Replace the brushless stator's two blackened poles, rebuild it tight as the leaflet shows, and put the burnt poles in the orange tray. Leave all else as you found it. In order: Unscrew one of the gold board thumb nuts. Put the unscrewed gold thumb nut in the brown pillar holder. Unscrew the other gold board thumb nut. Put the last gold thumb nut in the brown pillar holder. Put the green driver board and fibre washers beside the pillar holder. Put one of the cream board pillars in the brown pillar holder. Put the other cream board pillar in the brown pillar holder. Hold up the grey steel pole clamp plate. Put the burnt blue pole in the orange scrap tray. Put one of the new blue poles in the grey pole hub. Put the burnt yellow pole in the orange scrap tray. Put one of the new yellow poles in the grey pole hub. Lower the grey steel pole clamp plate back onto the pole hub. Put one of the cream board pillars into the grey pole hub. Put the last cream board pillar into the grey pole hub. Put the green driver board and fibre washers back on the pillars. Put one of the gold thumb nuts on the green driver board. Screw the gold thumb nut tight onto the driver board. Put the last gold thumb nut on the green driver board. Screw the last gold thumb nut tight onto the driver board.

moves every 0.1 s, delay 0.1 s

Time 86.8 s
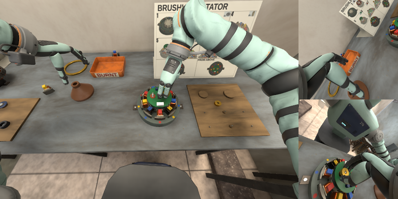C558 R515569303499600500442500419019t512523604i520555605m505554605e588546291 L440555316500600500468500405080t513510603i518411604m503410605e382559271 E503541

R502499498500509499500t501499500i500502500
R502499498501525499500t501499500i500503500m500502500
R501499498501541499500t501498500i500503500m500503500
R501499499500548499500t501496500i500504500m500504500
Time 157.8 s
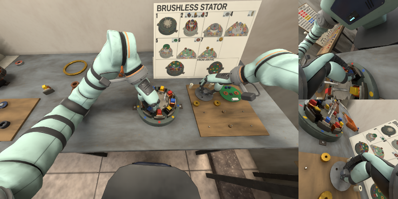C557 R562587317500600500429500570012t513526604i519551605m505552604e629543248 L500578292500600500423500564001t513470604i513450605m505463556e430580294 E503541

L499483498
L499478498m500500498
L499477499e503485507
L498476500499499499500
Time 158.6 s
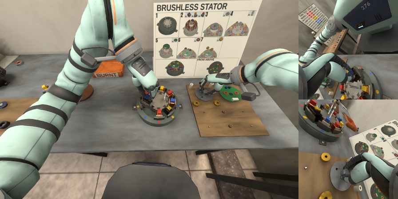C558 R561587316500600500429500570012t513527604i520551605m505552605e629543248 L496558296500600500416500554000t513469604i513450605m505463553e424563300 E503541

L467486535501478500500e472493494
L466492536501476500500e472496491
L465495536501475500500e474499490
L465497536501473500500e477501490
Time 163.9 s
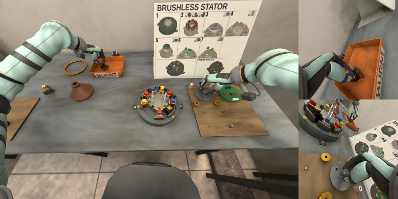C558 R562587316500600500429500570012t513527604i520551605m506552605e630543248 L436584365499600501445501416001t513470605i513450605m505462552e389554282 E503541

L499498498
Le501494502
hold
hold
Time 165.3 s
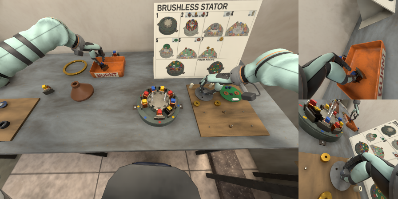C558 R562587316500600500429500570012t514527604i520551605m506552605e630543248 L436579365500600501445501416011t513477605i513443605m505463554e388542281 E503541

L504472508500494500500m500500505
L507477518500487500500m500500505
L512484531500479500500m500500504
L516491540500473500500m500500503
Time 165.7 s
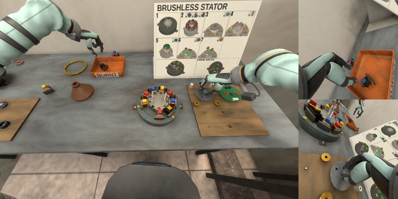C557 R562587317500600500429500570012t514527604i520551605m506552605e630543248 L438569371500600501458500409016t513481605i513441605m505463560e396538288 E503541

L518498544500470500500
L517504542501471500500
L514511533502476500500
L510517523502483501500
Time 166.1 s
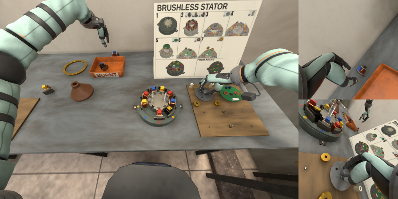C558 R562587316500600500429500570012t514527604i520551605m506552605e629543247 L446569390501600499499499400016t513481605i513440605m505463562e417537300 E503541

L505521511501491501500
L501522502
L499519499
L499513498
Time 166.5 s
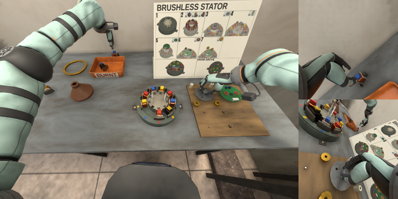C558 R562587316500600500429500570012t514527604i520551605m506552605e630543247 L448579395500600499510499401016t513481605i513440605m505463562e423541302 E503541

L500506498
hold
hold
hold
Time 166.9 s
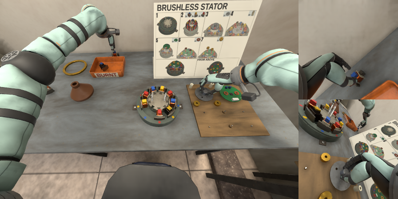C558 R562587316500600500429500570012t514527604i520551605m506552605e630543247 L448581395500600500510500401016t513481605i513440605m505463562e423542302 E503541

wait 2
L499498497
hold
Rt501515495i497490496
hold
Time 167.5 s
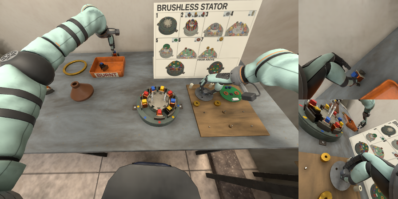C558 R562587316500600500429500570012t514527604i520551605m506552605e630543247 L448581395500600500510500401016t513481605i513440605m505463562e422542302 E503541

L499498498
hold
hold
hold
hold
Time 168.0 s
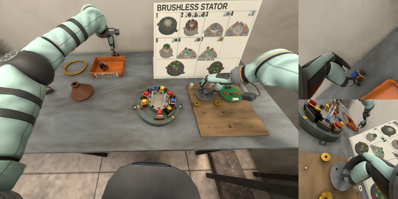C558 R562587316500600500429500570013t513526604i519551605m506552605e630543247 L447581395500600500510500401016t513481605i513440605m505463562e422542302 E503541

hold
hold
Ri499491497
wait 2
L499503498500499500500
L499507498
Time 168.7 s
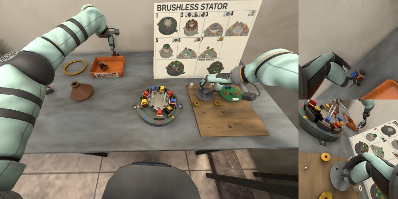C558 R562587316500600500429500570013t513527604i519551605m506552605e630543247 L447581395500600500510500401016t513481605i513440605m505463562e422542302 E503541

L499507498
L499505498
L500503498
L500500498
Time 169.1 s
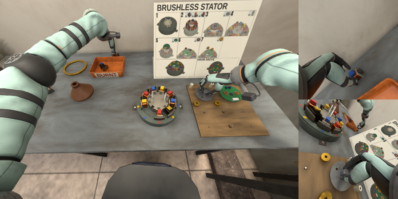C558 R562587316500600500429500570013t513527604i519551605m506552605e630543247 L447585395500600500511500401016t513481605i513440605m505463562e422544302 E503541

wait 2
Lt500494499i500504500
hold
Lt500494500
Lt500496500i500504500
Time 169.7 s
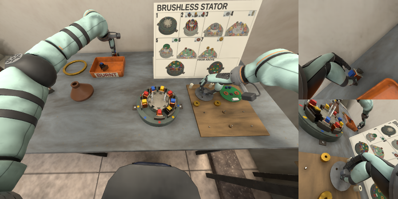C558 R562587316500600500429500570013t513527604i519551605m506552605e630543247 L447585395500600500511500401012t513478604i513443605m505463562e422544302 E503541

Lt500497500i500504500
Lt500496500i500504500
Rt500515495 Lt500496500i500504500
Lt500496500i500504500
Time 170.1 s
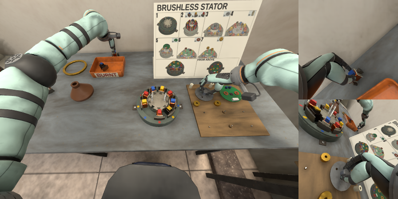C558 R562587316500600500429500570013t513527604i519551605m506552605e630543247 L447585395500600500511500401005t513473604i513447605m505463562e422544302 E503541

Lt500496500i500505500
Lt500498499i500502499
Lt500493498i501506498m500500499
Lt501488496i502511496m500500497
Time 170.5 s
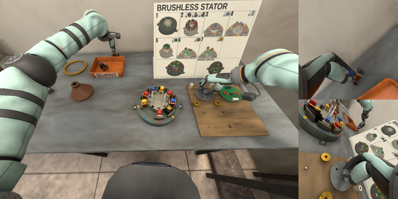C558 R562587316500600500429500570013t513527604i519551605m506552605e630543247 L447585395500600500511500401002t513472605i513450606m505463562e422544302 E503541

Lt501486495i502512495
Lt501486495i502513495m500500497
Lm500500497
hold
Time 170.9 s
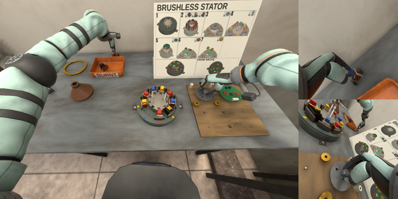C558 R562587316500600500429500570013t512526604i519551605m506552605e630543247 L447585395500600500511500401001t513470604i513450605m506463558e422544302 E503541

Lm500500497
L499495498
L499489498
L500483498m500500498
L500477498e506487501
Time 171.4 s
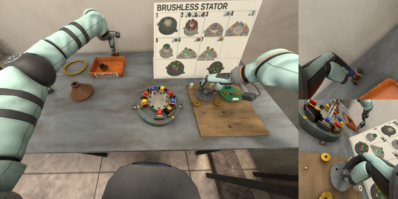C558 R562587316500600500429500570013t512526604i519551605m506552605e630543247 L447583395500600500511500401001t513470604i513450605m506463556e422542302 E503541

L500473497
L500472497m500500498
L499473498
L499474498
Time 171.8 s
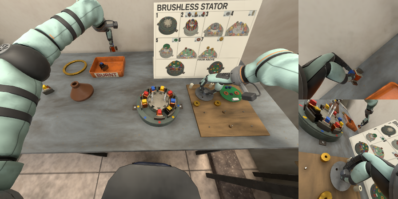C558 R562587316500600500429500570013t512526604i519551605m506552605e630543247 L447572395500600500511500401001t513470604i513450605m506463554e423536302 E503541

L503476493500499500500
L507480485500498500500
L512482474501496500500
L518484462500494500500
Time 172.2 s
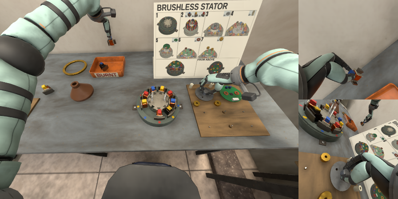C558 R562587316500600500429500570013t512526604i519551605m506552605e630542247 L450563390500600500513500401001t513470604i513450605m506463553e419531300 E503541

L521485454499492500500
L523487452499491500500
L524489451499490500500e493483493
L525489451499489500500e499479494
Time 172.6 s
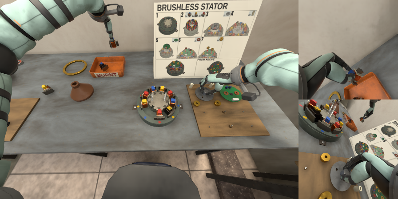C558 R562587316500600500429500570013t512526604i519551605m506552605e630543247 L459557371500600501526501403001t513470604i513450605m506463553e411525296 E503541

Rt502515495i499492497m499493497 L525490451499489500500e505478496
L525491451499489500500
L525493451498488499500
L525494451498488499500
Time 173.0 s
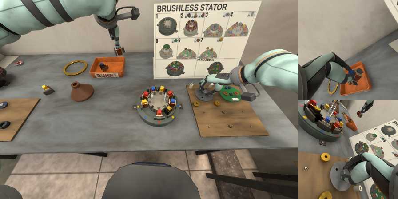C557 R562587317500600500429500570012t512527604i520551605m505552605e630543248 L470554350500600502541502409001t513470604i513450605m506463553e413515293 E503541

L525494451499488500500
L525495451499488501500
L525497450498488500500
L525499450498488500500e536459483
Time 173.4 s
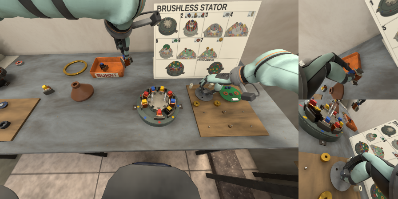C557 R562587317500600500429500570012t512527604i520551605m505552605e630543248 L480553332500600502555501417001t513470604i513450605m506463553e421504291 E503541

L524501451499489500500e542455475
L525502451499489500500e547457469
L524506451499490500500e552459461
L523511452499491500500e556465456
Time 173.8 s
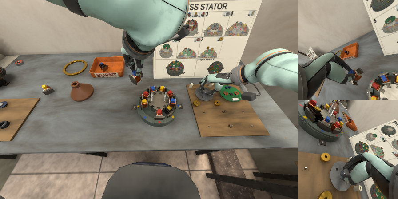C558 R562587316500600500429500570012t513527604i520551605m505552605e629543248 L492555308500600501570501428001t513470604i513450605m506463553e444480275 E503541

L519517460499492500500e552478461
L513525472500493500500e545492472
L507526484500495499500e534501485
L502520493e520504496
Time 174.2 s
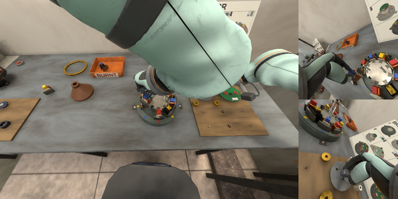C557 R561587317500600500429500570012t513527604i520551605m505552605e629543248 L499564293499600501577502437001t513470604i513450605m506463553e463474262 E503541

L499514498e512504502
L498510499e508504503
L499505498e505504502
Le502503502
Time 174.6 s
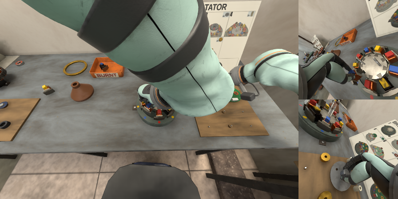C557 R561587317500600500429500570012t513527604i520551605m505552605e629543248 L500571292500600501578501438001t513470604i513450605m506463553e467476262 E503541

L499499499
hold
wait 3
L499498500
hold
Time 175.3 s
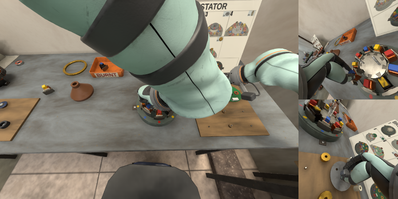C557 R561587317500600500429500570012t513527604i520551605m505552605e629543248 L500571292500600500578501437001t513470604i513450605m506463553e467476262 E503541

hold
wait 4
L499499499499500501500
L499499499498499503500
L499500499
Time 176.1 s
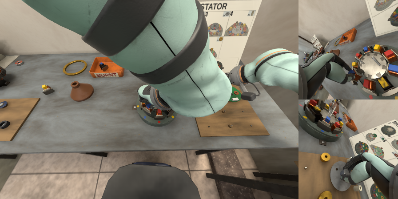C557 R561587317500600500429500570012t513527604i520551605m505552605e629543248 L500571292498600499578501438001t513470604i513450605m506463553e468476262 E503541

L500501499
L499502499
L499503499
L499503499
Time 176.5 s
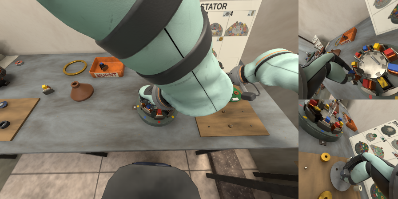C557 R561587317500600500429500570012t513527604i520551605m505552605e629543248 L500572292497600499579502438001t513470604i513450605m506463553e469477262 E503541

L499503500
L499504500
L499498499t503487496m500499500
hold
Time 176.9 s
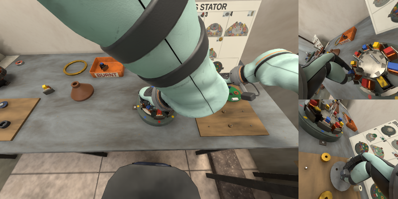C557 R562587317500600500429500570012t513527604i520551605m505552605e629543249 L500574292497600499579502438001t512469604i513450605m506463553e470477263 E503541

hold
hold
hold
hold
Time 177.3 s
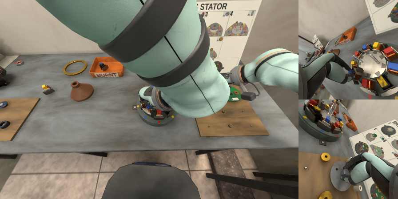C557 R561587317500600500429500570012t513527604i520551605m505552605e629543248 L500573292497600499579501438001t512470604i513450605m506462553e469477263 E503541

L499495500
L499492501500500501500
L499494500
hold
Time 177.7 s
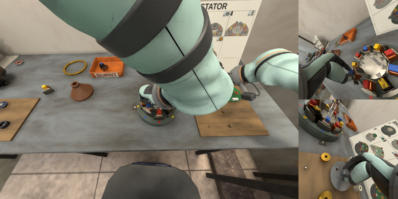C557 R561587317500600500429500570012t513527604i520551605m505552605e629543248 L500572292496600499579502438001t513470604i513450605m506462553e469477262 E503541

hold
hold
L499498499
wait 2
L499498499499500500500
L499499499495501503500
